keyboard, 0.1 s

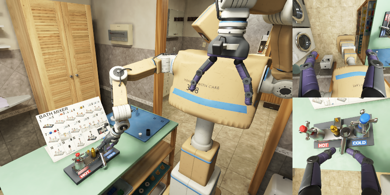R -223 632 705, -47 87 16, 67 24 70, 27, tips 0 -22 147, 0 21 147. L 200 164 410, -1 100 -1, -78 0 63, 126, tips 0 75 146, 0 -74 147. Base. Camera 759, 0 40 91, 100 -1 0

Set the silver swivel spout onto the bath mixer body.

R> d2 f4 i1 e1 j3 z8 thumb 0 -5 0 index 0 6 0
